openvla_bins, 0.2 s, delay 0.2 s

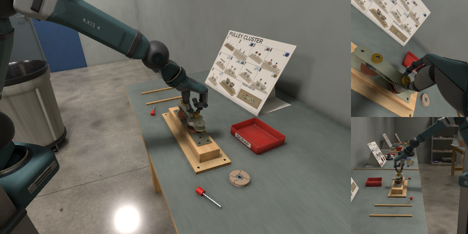R 64 -16 750, 6 86 51, 96 -19 19, 3, tips 3 34 124, 25 60 125, 6 45 70. Base. Camera 505, -7 -86 -51

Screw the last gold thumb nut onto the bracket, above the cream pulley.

128 128 128 128 128 128 0 129 128 127 127 128 128 128 128 128 128 128 128
